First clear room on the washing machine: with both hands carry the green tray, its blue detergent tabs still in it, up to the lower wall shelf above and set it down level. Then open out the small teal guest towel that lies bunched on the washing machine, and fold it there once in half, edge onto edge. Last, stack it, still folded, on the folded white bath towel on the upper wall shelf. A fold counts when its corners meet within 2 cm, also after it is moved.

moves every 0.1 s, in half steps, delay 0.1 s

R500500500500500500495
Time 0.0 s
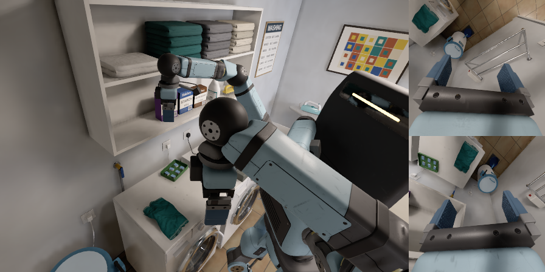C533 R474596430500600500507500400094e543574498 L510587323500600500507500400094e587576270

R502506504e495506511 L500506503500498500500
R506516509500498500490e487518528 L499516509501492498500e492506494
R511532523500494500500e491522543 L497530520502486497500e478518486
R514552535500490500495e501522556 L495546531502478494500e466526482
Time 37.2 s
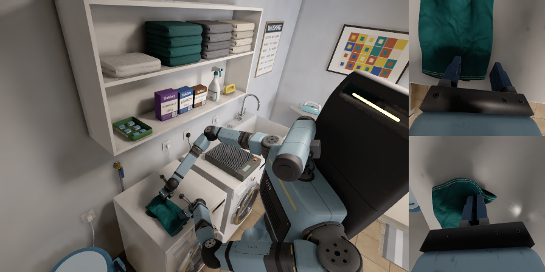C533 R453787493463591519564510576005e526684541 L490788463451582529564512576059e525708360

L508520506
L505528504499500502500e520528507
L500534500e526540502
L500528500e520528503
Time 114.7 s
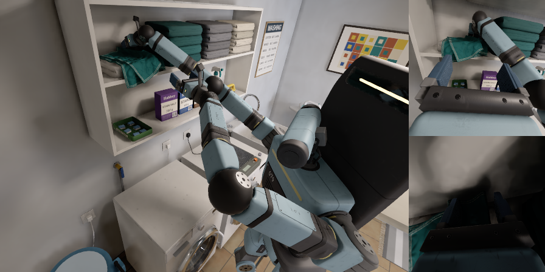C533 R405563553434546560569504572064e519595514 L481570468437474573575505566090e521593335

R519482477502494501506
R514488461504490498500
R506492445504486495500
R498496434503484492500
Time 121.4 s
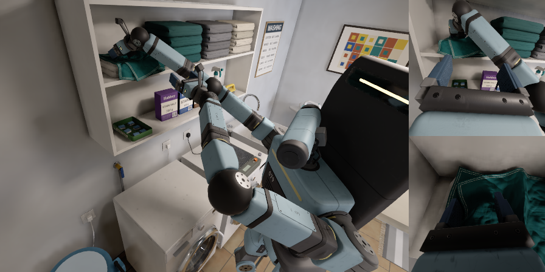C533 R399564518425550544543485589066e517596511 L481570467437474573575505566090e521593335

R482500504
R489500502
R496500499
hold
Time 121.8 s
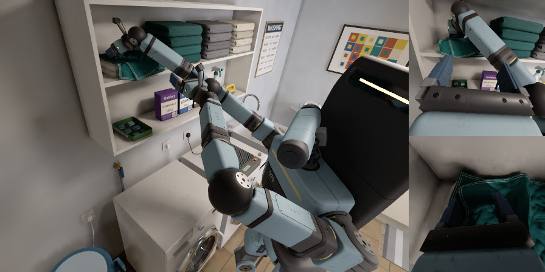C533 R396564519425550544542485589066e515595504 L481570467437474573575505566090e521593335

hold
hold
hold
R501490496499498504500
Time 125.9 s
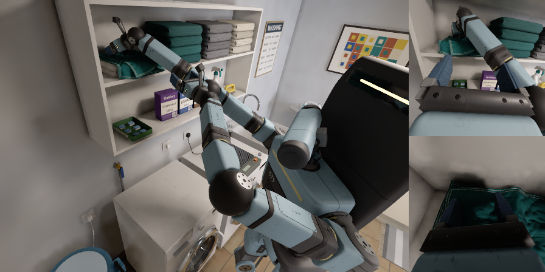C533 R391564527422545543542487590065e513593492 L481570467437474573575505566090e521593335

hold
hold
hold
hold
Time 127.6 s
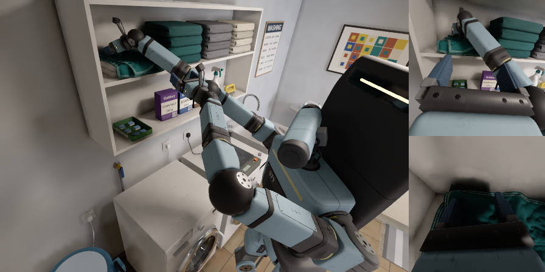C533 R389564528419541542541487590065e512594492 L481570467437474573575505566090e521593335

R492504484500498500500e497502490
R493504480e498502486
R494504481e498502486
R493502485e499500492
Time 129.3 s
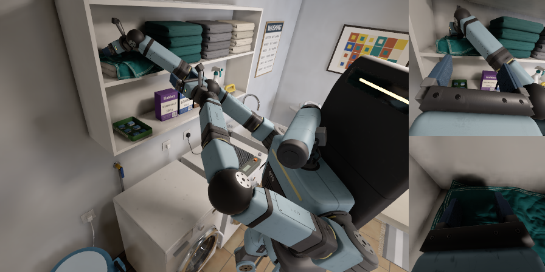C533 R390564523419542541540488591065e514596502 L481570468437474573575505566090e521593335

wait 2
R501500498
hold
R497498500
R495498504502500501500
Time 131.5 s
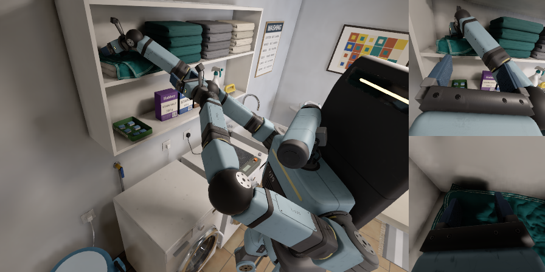C533 R388563525418540541539487591066e512594492 L481570467437474573575505566090e521593335

R525484493498504506500
R535478489498504506503
R545474479496504505500
R554474467494504505507
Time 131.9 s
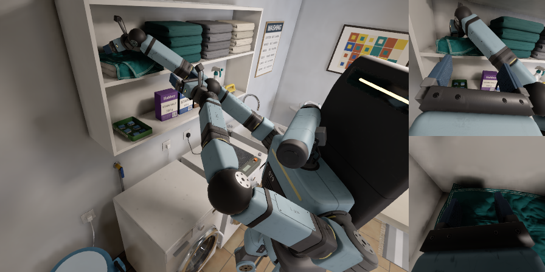C533 R393560523418537543542489590068e516595508 L481570468437474573575505566090e521593335

R564484457494504505500
R575494451493504502506e536496563
R581498450493504500500
R582498449493504500507
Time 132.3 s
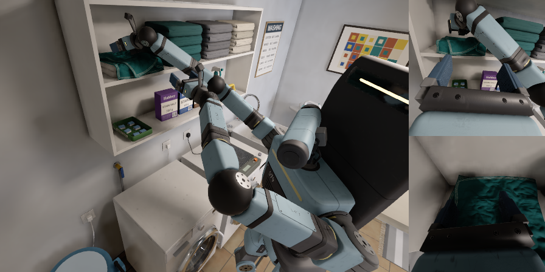C533 R407556514418536544546495589081e523595522 L481570467437474573575505566090e521593335

R579496443493504500500
R574498440494506495500
R562498446496506495500
R548498458498504496500
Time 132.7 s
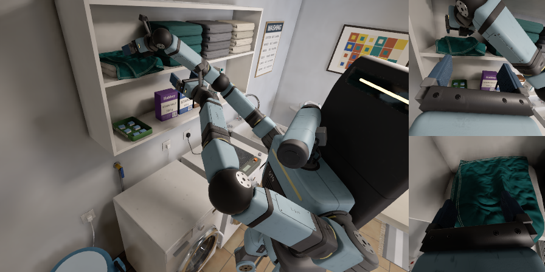C533 R425556502420539545549499587088e529595529 L481570468437474573575505566090e521593335

R525500479498502496500
R506500495
R499500502
hold
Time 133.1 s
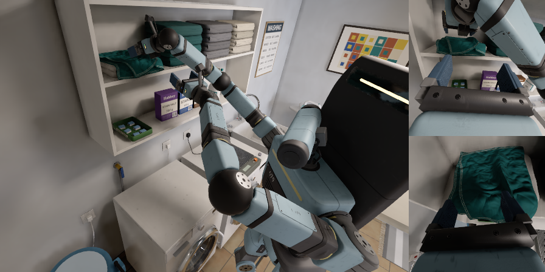C533 R431556496422541547551499586088e530593529 L481570467437474573575505566090e521593335

hold
hold
R501498498
R501498498
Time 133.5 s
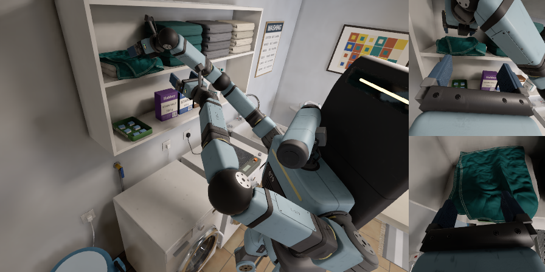C533 R431556496422541546551499586088e530593529 L481570467437474573575505566090e521593335

hold
R500500500
hold
hold
R479502509500498500491
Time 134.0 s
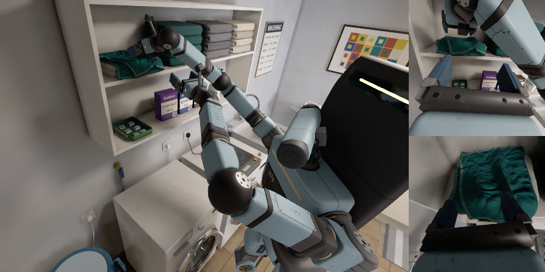C533 R431555496422541546551499586088e530593529 L481570467437474573575505566090e521593335

R451502519502496501481e489500487
R429506525504494501500e484500478
R417508529503492500494
R417508529503494500500
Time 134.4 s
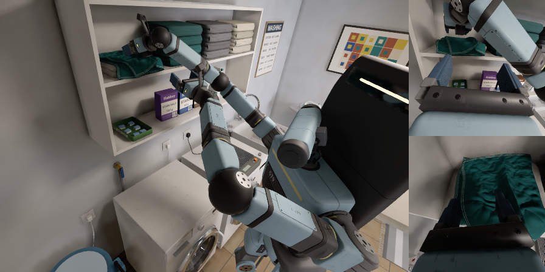C533 R420556500420540544548498588063e527593526 L481570468437474573575505566090e521592335

R422506522503496500494
R426506520
R428506517501498498500
R439506512
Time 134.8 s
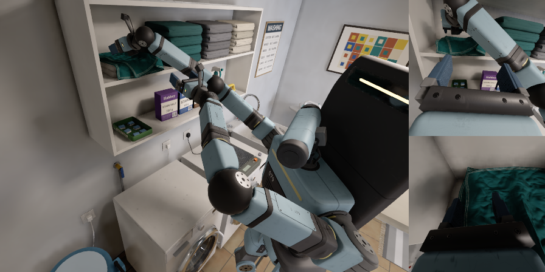C533 R403557506419541543545496589057e520594515 L481570468437474573575505566090e521593335

R453506510
R475502507
R493500502
hold
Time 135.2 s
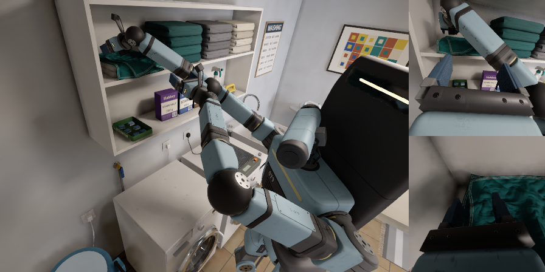C533 R394559508419541542545496589057e515593502 L481570467437474573575505566090e521593335

hold
hold
hold
R497502500
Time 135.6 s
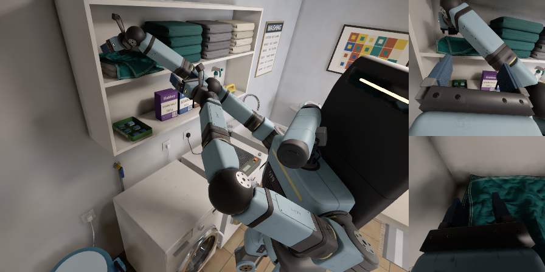C533 R394558508419541542545496589057e515593502 L481570468437474573575505566090e521593335

R497502500
hold
hold
hold
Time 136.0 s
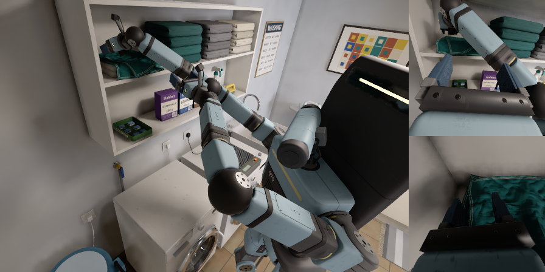C533 R394559508419541542545496589057e515594502 L481570468437474573575505566090e521593335

R500500500
R497506498500498497493
R491516496495500494500
R489522495493500492500
R492524494496500492500
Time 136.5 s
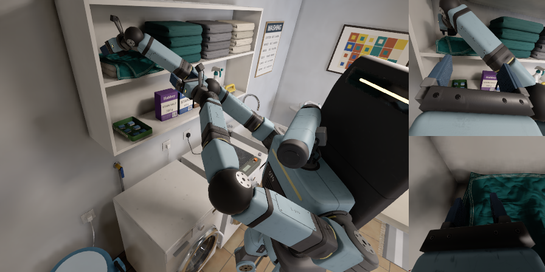C533 R393561508420544541544497590050e514594500 L481570468437474573575505566090e521593335

R497520498498500493500
R500516500498500496500
R500512503497500498500
R500506503
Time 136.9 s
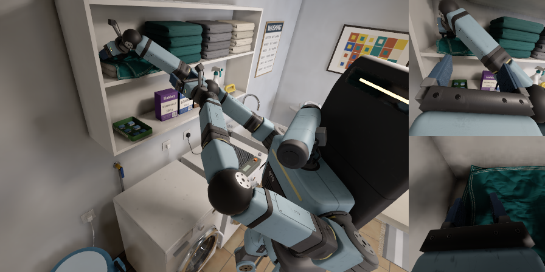C533 R392565507422548540544497590050e513595498 L481570467437474573575505566090e521593335

hold
hold
hold
R500502503500500500490
R502502504500500500490
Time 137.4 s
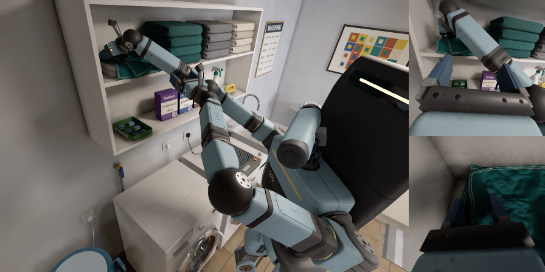C533 R392565507422549540544497590050e513595499 L481570467437474573575505566090e521593335

R504502508500502500490
R505502511500502500490
R505502511500500500490
R503502512498500499490
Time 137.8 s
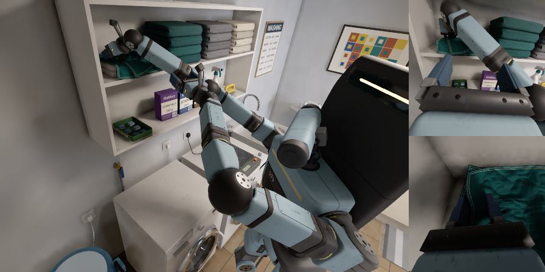C533 R393565508422548540544497590031e513595501 L481570467437474573575505566090e521593335

R503502512498500499490
R503502512500500500490
R502504511500500500490
R502504511501500498490
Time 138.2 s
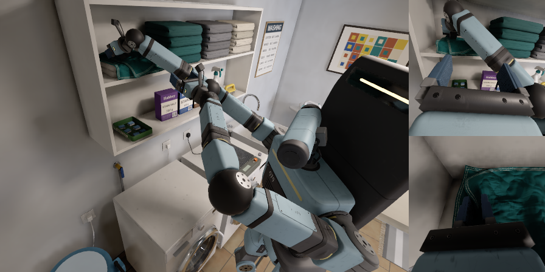C533 R394565510422548540544497590014e514596503 L481570467437474573575505566090e521593335

R501504508501500498493
R500506507498502499494
hold
R493510502500500500500
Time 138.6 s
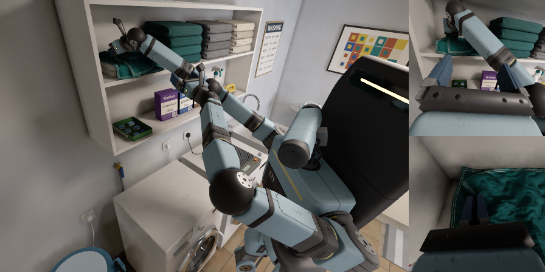C533 R396564512423549540545497589006e514596504 L482570467437474573575505566090e521593335

hold
hold
hold
hold
R492500501500500507500
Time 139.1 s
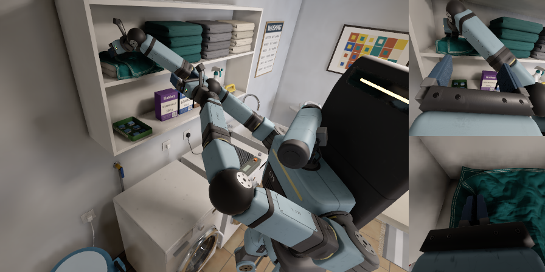C533 R396564512422548540544497590006e515596505 L482570467437474573575505566090e521593335

R489492502501502513500
R481490499503500517490
R475490494504500518500
R470492493505500516500
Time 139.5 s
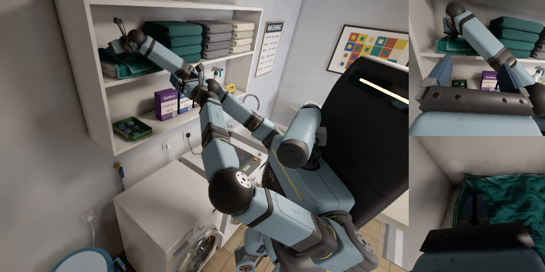C533 R393562512418540541545500589005e515596506 L481570468437474573575505566090e521593335

R469494495506500512500
R474496496505500511500
R479498495503500510500
hold
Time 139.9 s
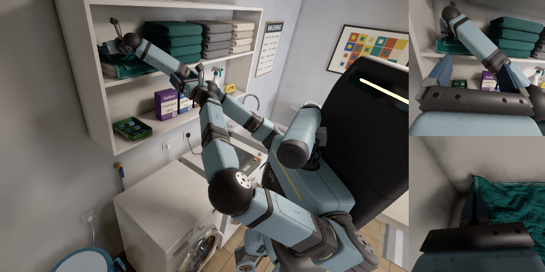C533 R387561511415531543545500589004e512597501 L481570467437474573575505566090e521593335

hold
R499500502
hold
hold
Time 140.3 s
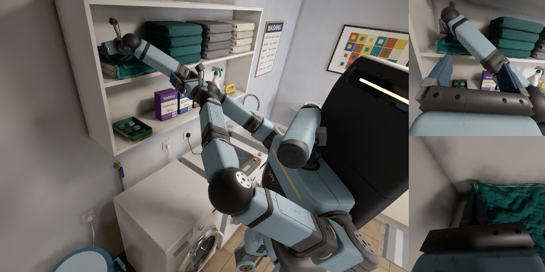C533 R386561511415530543545500589004e512597499 L481570468437474573575505566090e521593335

hold
hold
hold
hold
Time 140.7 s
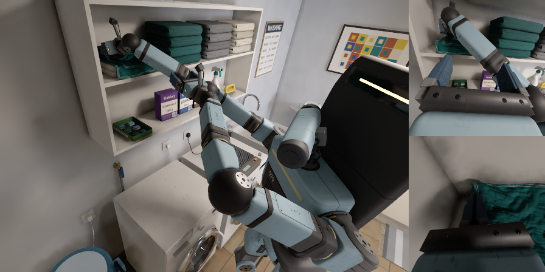C533 R386561511415530543545500589004e512597499 L481570467437474573575505566090e521593335

hold
hold
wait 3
R506502499
R512502497500500497520e511496525
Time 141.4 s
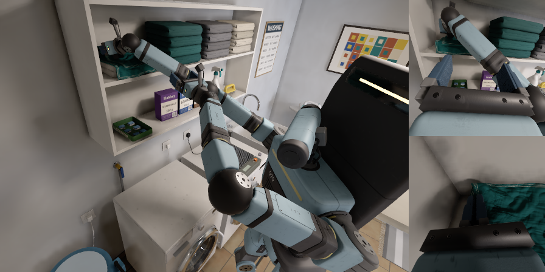C533 R386561511415530543545500589004e512597499 L481570467437474573575505566090e521593335

R511502495e510494517
R506500495498500499537
R500502490
R497502488500500500521
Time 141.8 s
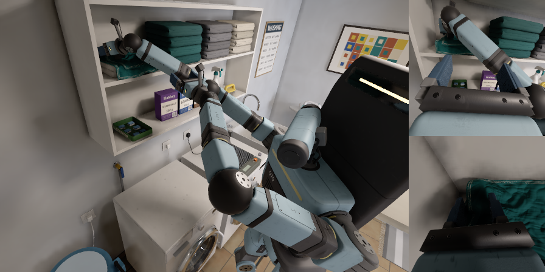C533 R388561510415531543545500589046e513597503 L481570468437474573575505566090e521593335

R495502489
R498498493500500500507
R510488497500500497500
R522480501498502496503
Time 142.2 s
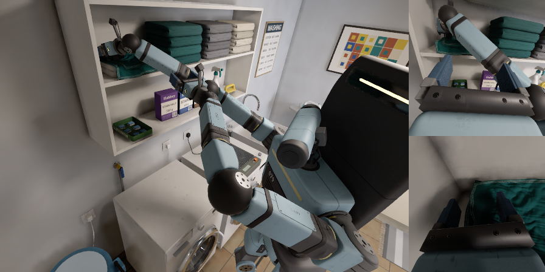C533 R388561508415532543545500589073e513596501 L481570467437474573575505566090e521593335

R524480501498502496500
R522482501498502496500
R512490501
hold
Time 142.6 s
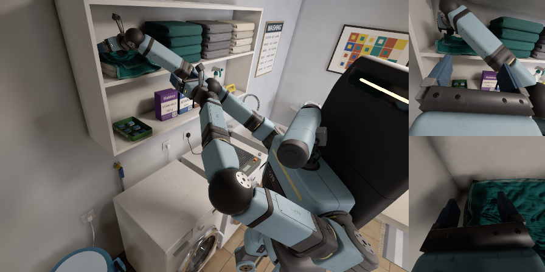C533 R393557508417535543546500589076e514594502 L481570467437474573575505566090e521593335

hold
hold
R511498491500500500503 L498498486
R526496482500502500507 L492494470
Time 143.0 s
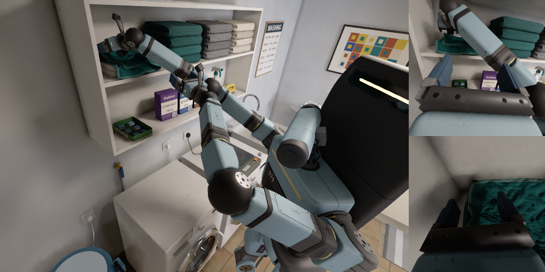C533 R393557508417535543546500589076e515594502 L481570467437474573575505566090e521593335

R543494472 L488492449501502498500
R553494462 L484490431
R556492457500502500500 L481490424501502498500
R554492457500502500504 L482490423501502498500
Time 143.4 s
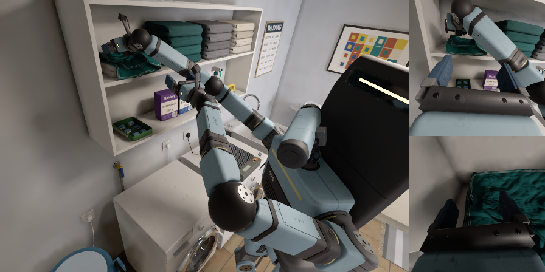C533 R402556501417535544547500588083e518594511 L478568455437474574575504566090e521593325

R548496461500502503500 L483490421501502498500
R545498466502502504500e518492523 L486490421501502498500
R542498466502502504500 L487490419503502500500
R540496465502502504503 L487488416503502500500
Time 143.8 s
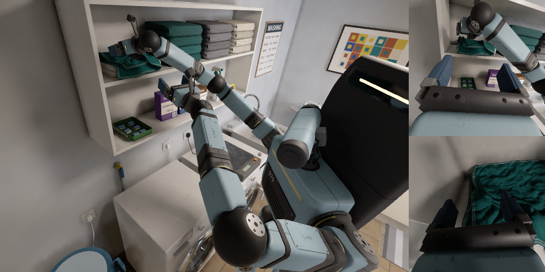C533 R413555493417532546549500587087e522593518 L474566438438474574576503564090e523594309

R539498464502504504500 L487490416504502498500
R536498467 L489490420
R528498476502502501500 L490494439
R521498485 L494494461
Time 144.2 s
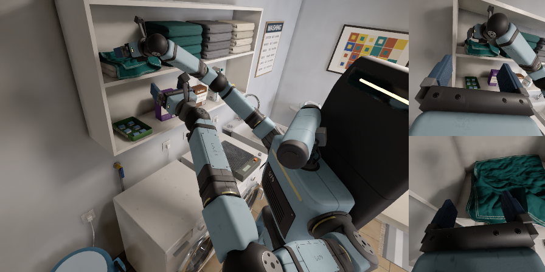C533 R421555485417529548551500586090e524592520 L472564419439473574577500564090e527597293

R511502495502500501500 L497498483
hold
L498500503501500498500
hold
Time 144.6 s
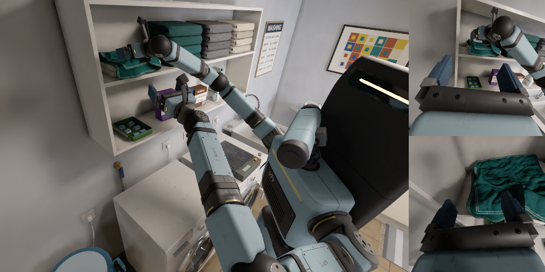C533 R423555484417528549551500586090e525591521 L471563416439473574577500564090e529597288

R500500497499500502487 L500500497
R504502495492502507500 L505500494
R506506495486506512473 L507498490
R509514494476510522500 L511498488
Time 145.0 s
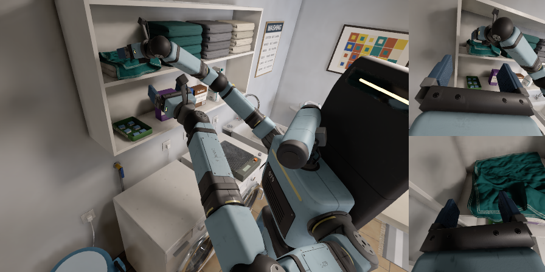C533 R424555483417527549552505585069e525592521 L472563415439473574577500564090e529597288

R513518489468512531487 L513498485500498500500
R514522488464514536500 L516498482
R515520489463514537497e495520514 L515498479
R513520489461512536500e497522515 L514498481
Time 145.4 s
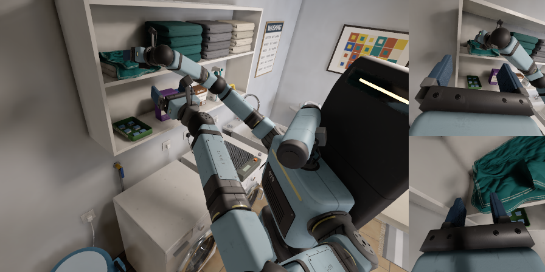C533 R427559481416519551554538575047e524596524 L475563412438473574577500564090e531597284

R508520493461510536496e493522510 L513498485
R501520498463508537500e492530511 L508498489500498500500
R496520505462506539497e491534513 L505500494
R495520506462504539500 L504500495
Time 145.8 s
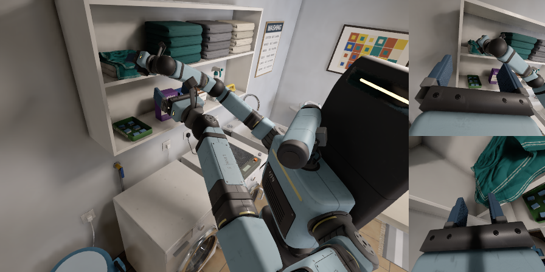C533 R428563480415510553543571555040e522602526 L477562408438472573576500565090e534596281

R494520505462504539497 L504498495
R495520504462504539500 L505498494
R496518505462504539497 L505500494
R496518505463504537500 L505500494
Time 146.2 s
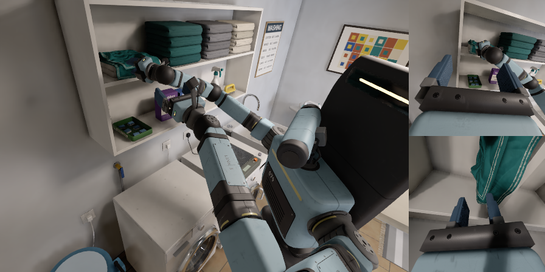C533 R427568481416500554519594530034e520610529 L478562407437473573576500565090e535596280

R495516506467502535500 L504498495
R496514505474502528500 L502500497
R498510503481502519500 L504500498
hold
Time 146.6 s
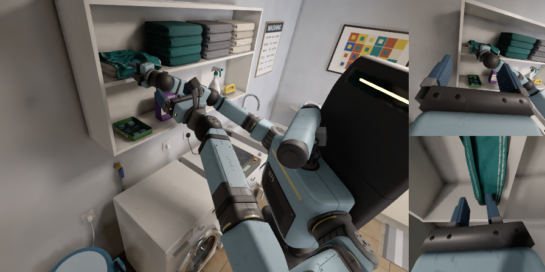C533 R426571482418492556495600507034e518617530 L479562406437473573576500565090e536596278

R501500498498500503500
Re503496502
hold
L499500502
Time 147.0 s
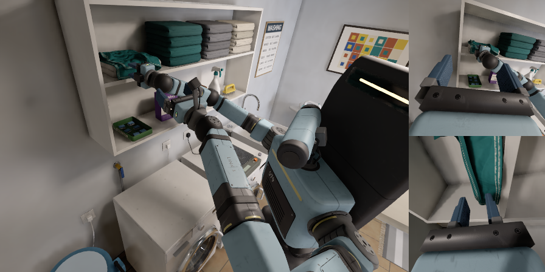C533 R426571482418491556492600505034e518617529 L479562406437473573576500565090e536595278

hold
hold
L501500498
L504498495
hold
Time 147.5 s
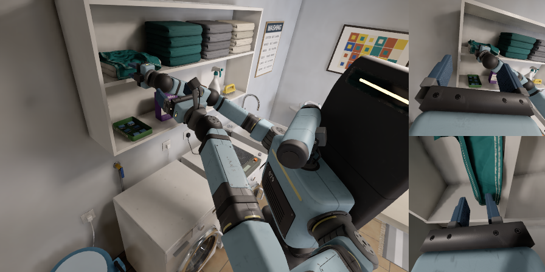C533 R426571482418491556493600505034e518617529 L479562406438473573576500565090e536595278

L501500498
hold
hold
R492500501500500500494
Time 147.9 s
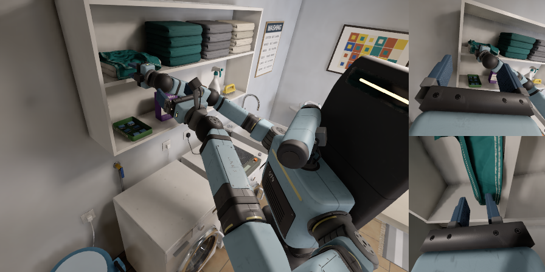C533 R426571482418491556493600505034e518617529 L480562405438473573576500565090e536595278

R485498504501500498493
R482498507
R483498510
R485498511
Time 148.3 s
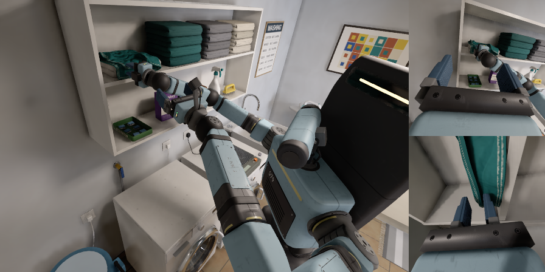C533 R423571483418492556493600505027e517617529 L480562405438473573576500565090e536595278

R487498511500500500493
R489500509
R491502506500500500490
R495502504
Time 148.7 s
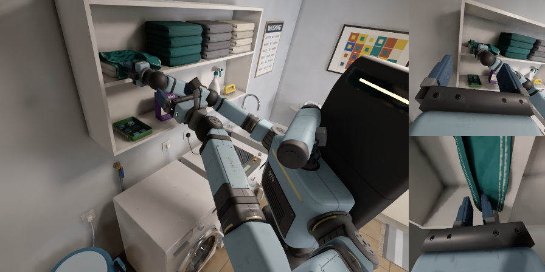C533 R420571485418492556494600505011e517617528 L480562405438473573576500565090e536595278

R499502502500500500495
R502502501500500500495
R502502501
R500502500
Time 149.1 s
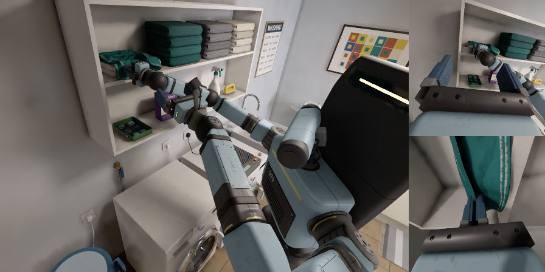C533 R420571486418492556494600505003e517618528 L480562405438473573576500565090e536595278

hold
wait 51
R501500496500502500500
R503498490
R505496484500504500500
